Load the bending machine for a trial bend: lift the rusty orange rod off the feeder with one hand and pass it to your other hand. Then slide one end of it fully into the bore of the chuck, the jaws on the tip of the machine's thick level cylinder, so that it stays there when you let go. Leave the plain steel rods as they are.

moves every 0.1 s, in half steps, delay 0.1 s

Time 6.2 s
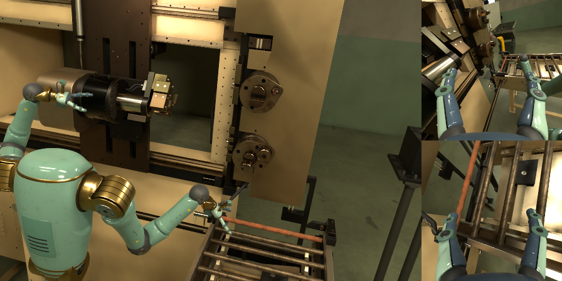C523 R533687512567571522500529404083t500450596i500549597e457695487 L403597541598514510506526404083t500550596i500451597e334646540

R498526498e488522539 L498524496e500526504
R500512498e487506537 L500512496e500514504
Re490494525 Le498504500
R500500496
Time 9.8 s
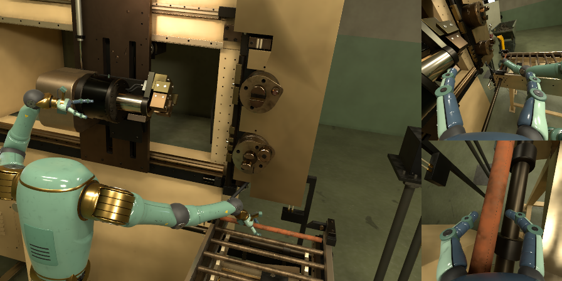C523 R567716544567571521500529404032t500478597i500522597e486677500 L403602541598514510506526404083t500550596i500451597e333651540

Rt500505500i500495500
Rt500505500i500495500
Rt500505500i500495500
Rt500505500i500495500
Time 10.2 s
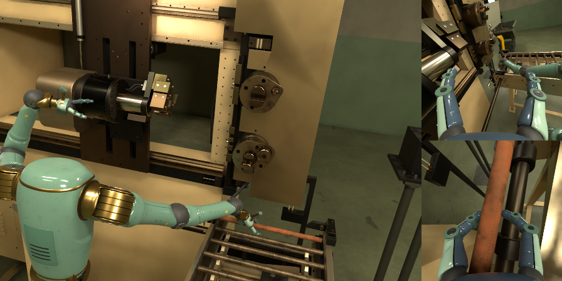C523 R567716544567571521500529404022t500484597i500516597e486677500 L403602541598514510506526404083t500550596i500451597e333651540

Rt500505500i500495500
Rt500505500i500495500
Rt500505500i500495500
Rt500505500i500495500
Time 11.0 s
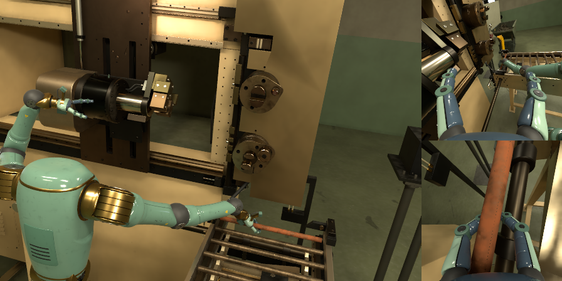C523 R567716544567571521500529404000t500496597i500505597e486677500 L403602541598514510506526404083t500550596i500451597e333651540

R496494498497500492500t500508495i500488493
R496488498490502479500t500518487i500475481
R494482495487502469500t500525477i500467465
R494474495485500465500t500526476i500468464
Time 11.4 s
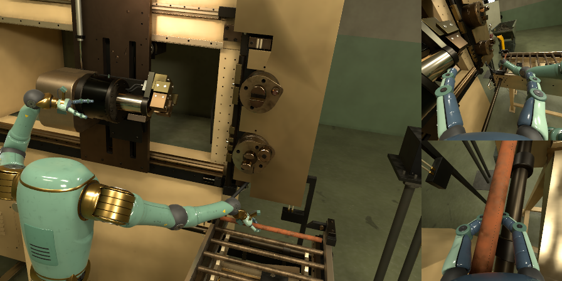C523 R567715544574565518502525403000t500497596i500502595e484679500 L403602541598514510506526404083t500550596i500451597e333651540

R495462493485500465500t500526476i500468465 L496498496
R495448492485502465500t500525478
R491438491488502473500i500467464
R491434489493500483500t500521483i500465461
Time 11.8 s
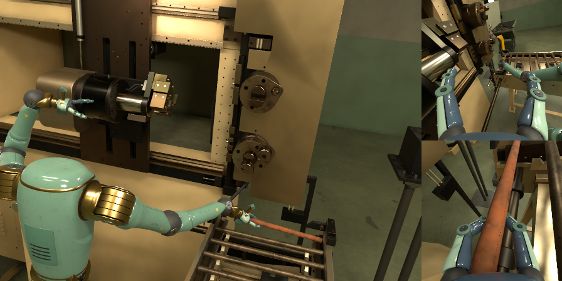C523 R567706543589545510505512401000t500502593i500505597e478685500 L404602541598514510506526404083t500550596i500451597e332651540

R488436477497500490500t500520483
R484444454i500465460
R481456444e482532478
R484472448498500498500
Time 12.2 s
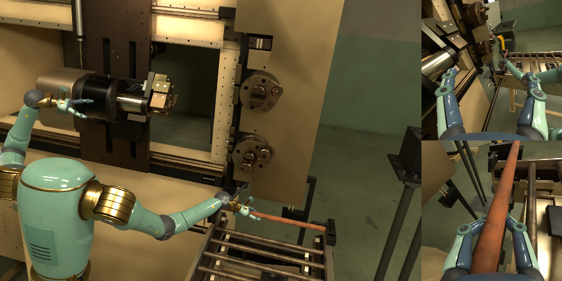C523 R565696537590542510506511401000t500502593i500504597e474689499 L403602541598514510506526404083t500550596i500451597e332651540

R489484465
hold
hold
hold
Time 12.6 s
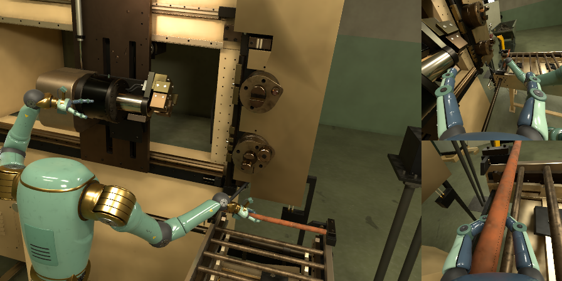C523 R563695531590543510506511401000t500502593i500504597e472693495 L403602541598514510506526404083t500550596i500451597e332651540

Rt500520483
R496488498 L496496496
R496478498i500465459e491478513 L496484496e498488498
R496464498e486458521 L496470498e496472496
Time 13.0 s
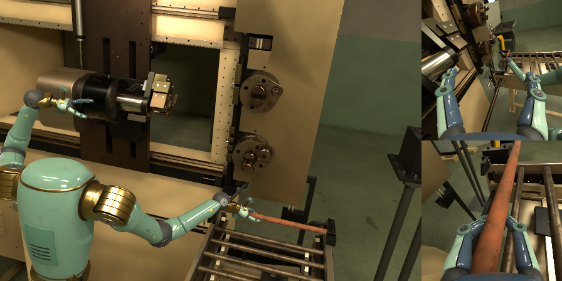C523 R563694531590543510506511401000t500502593i500504597e472693495 L404601541598514510506526404083t500550596i500451597e333651540

R496452498e486446521 L494458497e496460496
R496442498t500520484e488444521 L496448498e500452498
R496442498e490446517 L496448498e502450500
R496452498500500496500e493452509 L496456498e500460498
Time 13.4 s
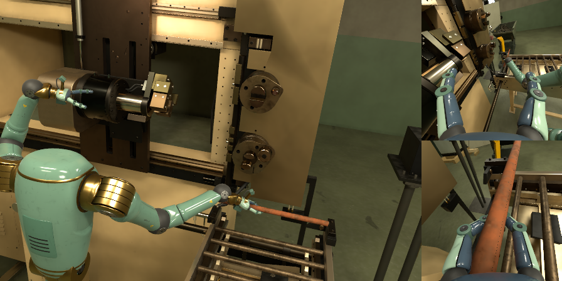C523 R563684531590542510506511401000t500502593i500504597e470683499 L403591541598514510506526404083t500550596i500451597e332642539

R496458498e495452506 L496462498e500464496
R496454498498500496500e495448508 L496458498e500462498
R496450498e495446510 L496454496e500458498
R496450498e495448510 L498456498e500458498
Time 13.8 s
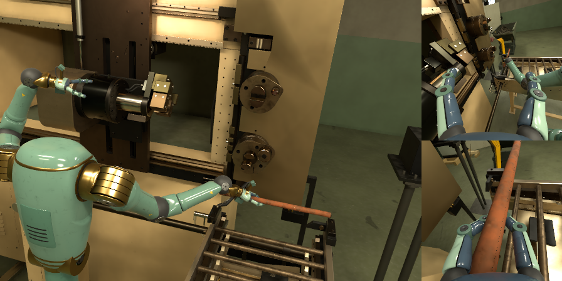C523 R563675531590542510506511401000t500502593i500504597e468672501 L403583541598514510506526404083t500550596i500451597e332633538

R496454496i500465458e497450508 L496460498e500462498
R496454498e495450508 L496460498e500462498
R494456497e495448508 L496462498e498464498
R494466497e495452506 L496470498e497470494
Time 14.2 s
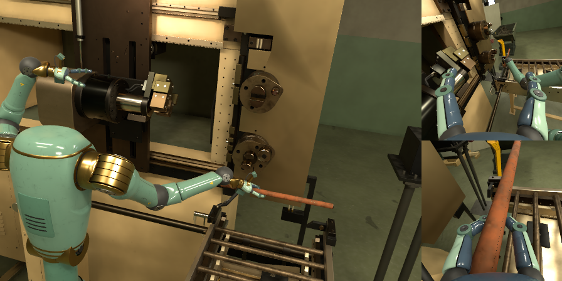C523 R563666531590542510506511401000t500502593i500504597e467659503 L403573541598514510506526404083t500550596i500451597e331622538

Re497470506 L496484498e496486498
Rt500519484
hold
hold
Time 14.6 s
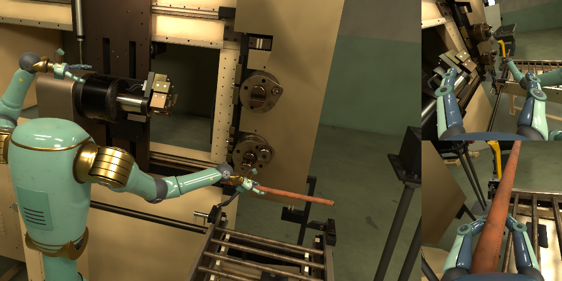C523 R563664531590542510506510401000t500502593i500504597e466656503 L403571541598514510506526404083t500550596i500451597e330620537

R496490498t500519485
R496490496 L496500498
R491488483498498498500 L510512501504502502500
R485484467498496498500 L526526502508506505500
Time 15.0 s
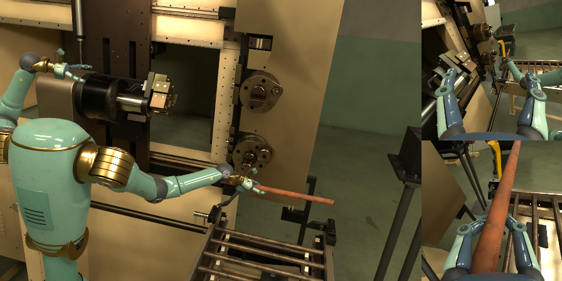C523 R563664531590542510506511401000t500502593i500504597e466656504 L404572541598514510506527404083t500550596i500451597e330620537

R483488448498486498500i500465457 L546546504509510509500
R484496436500476496500 L562562505511512511500
R488502437500468496500 L566564504511510511500
R489508445500464496500 L558560501507508509500
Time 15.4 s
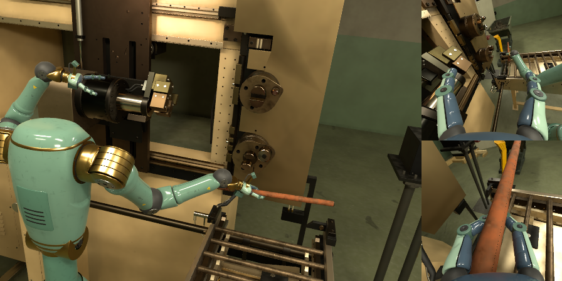C523 R560663520589541521519511402000t500501593i500504597e463662498 L415583543598521504497534406083t500550596i500451597e336625539

R490512451500462498500 L550554498505506507500
R492514455500460498500 L543548496504504504500
R494514457500460496500 L539542495504502502500
R492514457500462496500 L537540495504502502500
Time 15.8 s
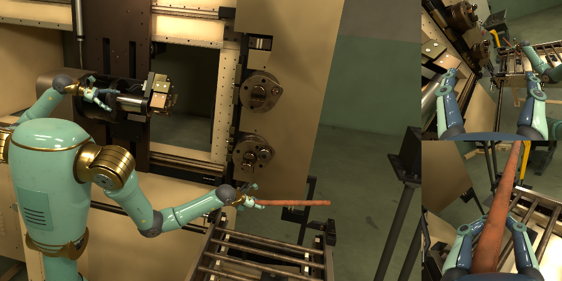C523 R559667511579541545545510411000t500502593i500504597e467672480 L426594542597525501492537407083t500550596i500451597e342630540

R492510457500462498500 L535538495502502502500
R492510457502462498500 L533536493500502502500
R492510457502462498500 L531534493
R490508455502462496500i500465456 L529534493500500502500
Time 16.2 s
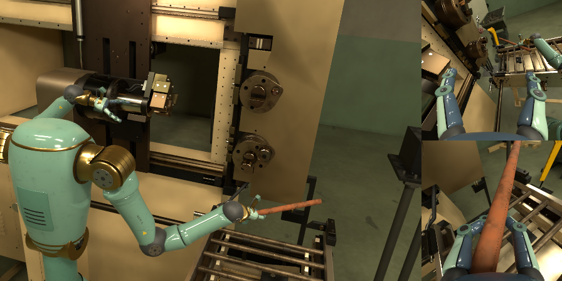C523 R558671503564541565568510427000t500502593i500504597e472674462 L435603541596526500489538408083t500550596i500451597e347635540

R490504457502460496500 L529532493
R490504457502460498500t500519486 L529532493
R490502457502462498500 L529532491
R488500457502462498500 L527532490
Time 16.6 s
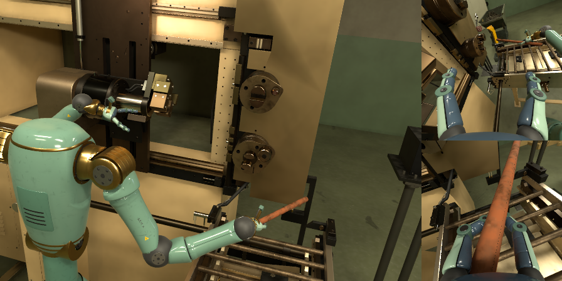C523 R556674494542541581586510450000t500501593i500504597e476672449 L442610540596527500489537408083t500550596i500451597e351639540

R486498457502462498500 L527530490
R484496458502462496500 L527530490
R482494458502462496500 L527530490500498500500
R481494460502462498500 L527530490
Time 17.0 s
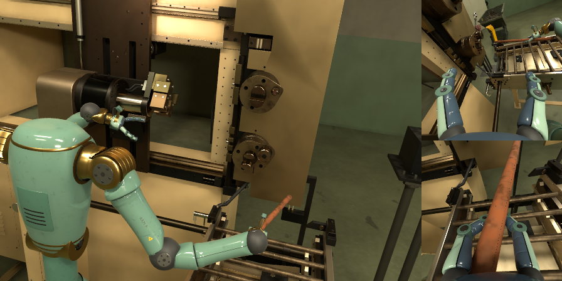C523 R553675485516540590597510479000t500501593i500504597e483666440 L449618538596527500490537408083t500550596i500451597e357644538

R481492462502462498500 L527530488
R479490462502462498500 L527530488500498500500
R475488466502460498500i500465455 L529530489
R473486467502460498500 L529530489500498500500
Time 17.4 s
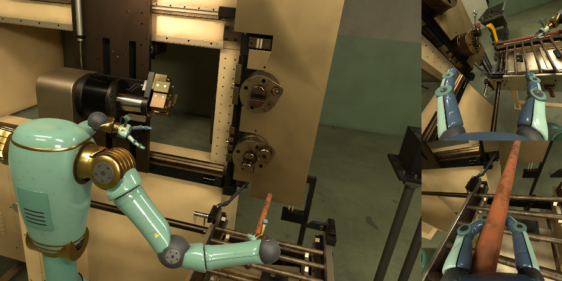C523 R549675478493540591599510503000t500501593i500504597e488661437 L455624537596527501491537408083t500550596i500451597e360647536

R470482471502462498500 L529530489
R468480475502462500500e524464482 L531530489500498500500
R464478481502462500500e520464474 L531532487502498498500
R459476486502462500500e516466475 L533534485502498498500
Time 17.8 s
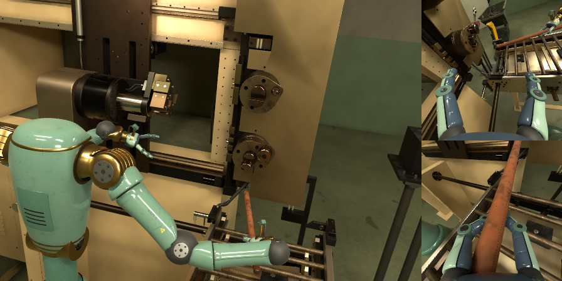C523 R543672473467540585594510532000t500501593i500504597e493654434 L462631535596527503492537408083t500550596i500451597e366651534

R454472498502462498500e510476481 L535534485502496500500
R449468510502462498500e508478481 L539536485502496500500
R441462529502462500500e506478480 L541538486502496498500
R435458548502464500500e510472483 L544540484504498498500
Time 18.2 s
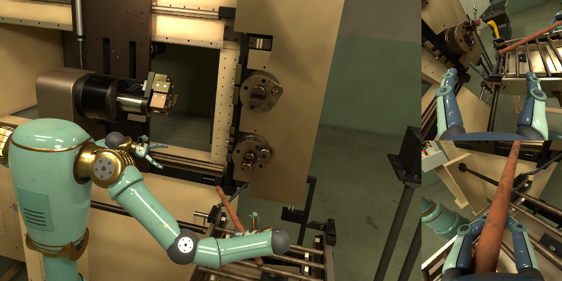C523 R531666474443541571580510559000t500501593i500504597e494648427 L473640532596527506495539408083t500550596i500451597e374657529

R436460567504470500500e515474493 L542536484504498500500
R441464581504476500500e517484512 L539532485504498500500
R446468590502484500500e520494528 L535528489506498501500
R453470594502488500500e523496540 L529522491506498501500
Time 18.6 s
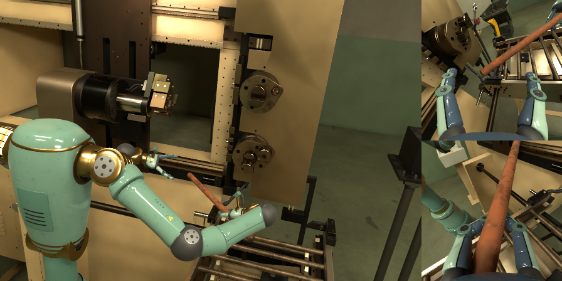C523 R520660488431541559568510573000t500501593i500504597e496644426 L481646529596527507496542409083t500550596i500451597e380659525

R459472597504492500500e526492546 L525520490504498500500
R463476597504496500500t500518486i500465454e525496554 L523516490504498498500
R470480584 L517512493504498500500
R480484563 L510508495504500500500
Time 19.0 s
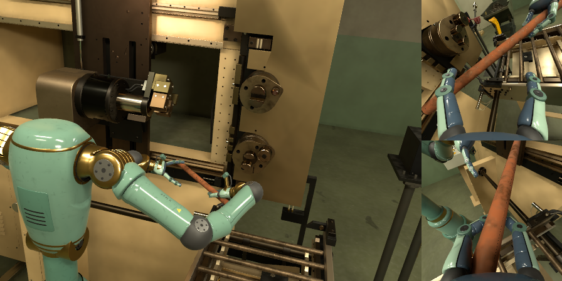C523 R511656509427542555563510577000t500501593i500504597e501643435 L487651528596526510497545411083t500550596i500451597e385660522

R489486535
R495490512t500518487
L496498496
R498494498504500502500
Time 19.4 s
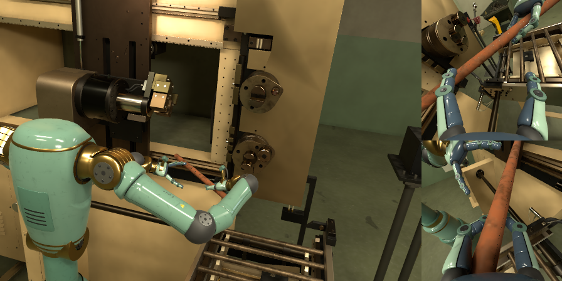C523 R510655515428542555564510576000t500502593i500504597e503643440 L488652528596526510497546411083t500550596i500451597e386660521

R498494498
R498494498506500503500
hold
hold
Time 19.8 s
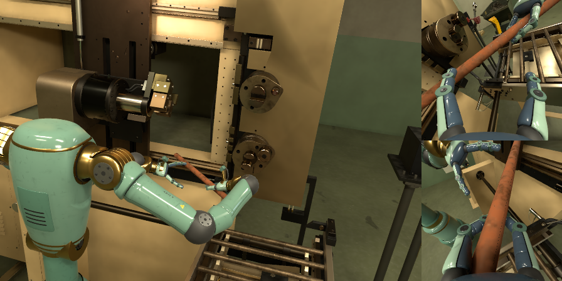C523 R510655516427540556564510577000t500501594i500504597e503643441 L488652527596526510497546411083t500550596i500451597e386660521

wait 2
R496494498
R494494499 L494496495
hold
L494496497
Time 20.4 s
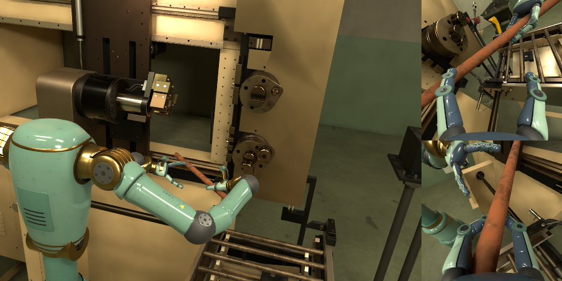C523 R510655516427540556564509577000t500501594i500504597e503643441 L488652527596527510497546411083t500550596i500451597e386660521

hold
hold
Ri500466453 L528502519
L557506537502500500500
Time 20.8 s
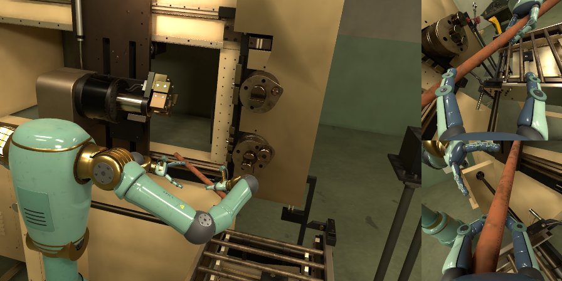C523 R509655516427540556564509577000t500501594i500504597e503643441 L488652528596526510497546411083t500550596i500451597e386660521

L563506542502500502500
L555504537
L544504528
L530502521
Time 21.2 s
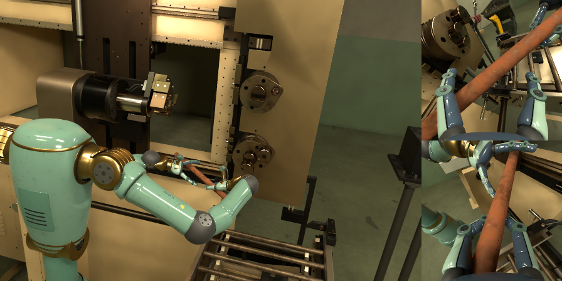C523 R510655516427540556564509577000t500501594i500504597e503643441 L502653536596528510496546411083t500550596i500451597e397651523

R496494496 L515498511
hold
hold
L494498495
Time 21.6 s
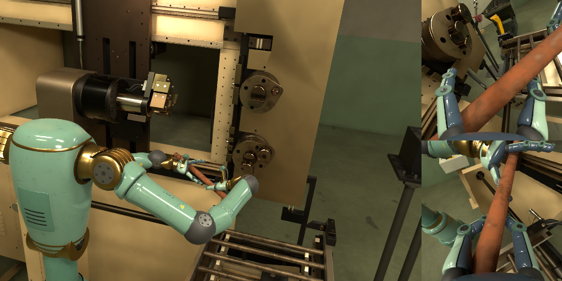C523 R510655516427540556564509577000t500501594i500504597e503643441 L506654539596527510496546412083t500550596i500451597e401646523

Rt500518487 Lt500496500i500505500
Lt500495500
Lt500495500i500505500
Lt500496500i500504500
Lt500496500i500504500
Li500504500
Lt500497500i500504500
Lt500497500i500504500
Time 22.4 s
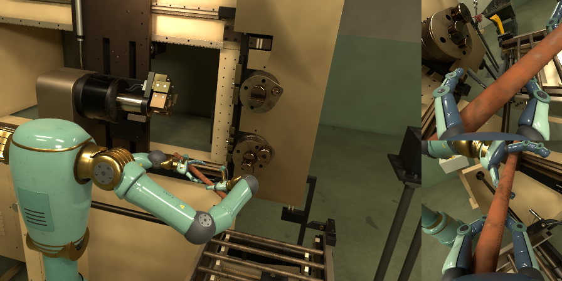C523 R510655516427540556564509577000t500501594i500504597e503643441 L505654539596527510496546412068t500540597i500461597e401646523

Li500504500
Li500504500
Lt500503500i500504500
Ri500466452 Li500504500
Li500504500
Li500505500
hold
Li500505500
Rt500518488 Li500505500
Li500505500
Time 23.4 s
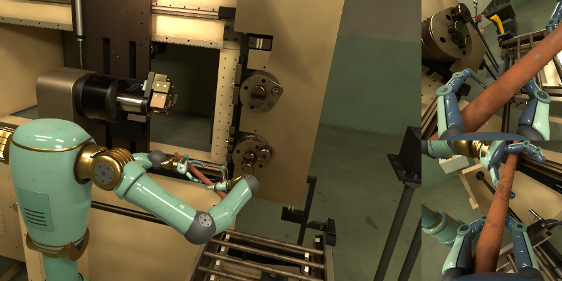C523 R510655516427540556564509577000t500501594i500504597e503643441 L505654539596527510496546412060t500542597i500470597e401646523

Li500505500
Rt500520486 Li500505500
Rt500521483i500466453 Li500505500
Rt500526476i500467464 Li500505500
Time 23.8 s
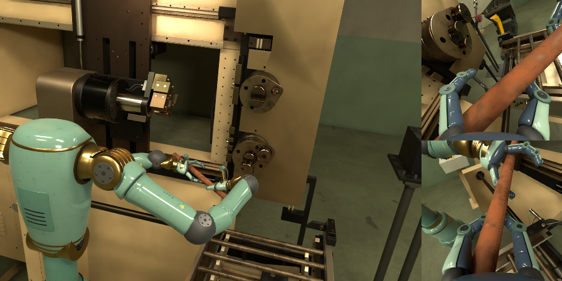C523 R510655516427540556564509577000t500498596i500503595e503643441 L505654539596527510496546412055t500542597i500476597e401646523

Li500505500
Ri500467465 Li500505500
Ri500465462 Li500505500
Rt500520482i500464459 Li500506500
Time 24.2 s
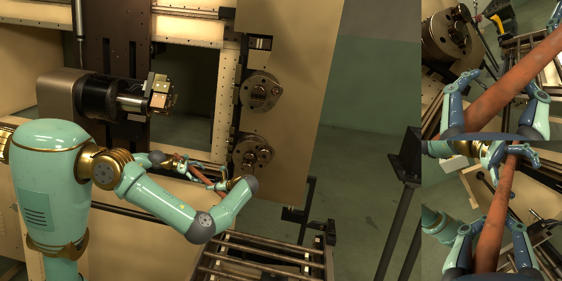C523 R510655516427540556564509577000t500502593i500505597e503643441 L505654539596527510496546412049t500542597i500481597e401646523

Li500506500
Li500506500
Li500506500
Li500506500
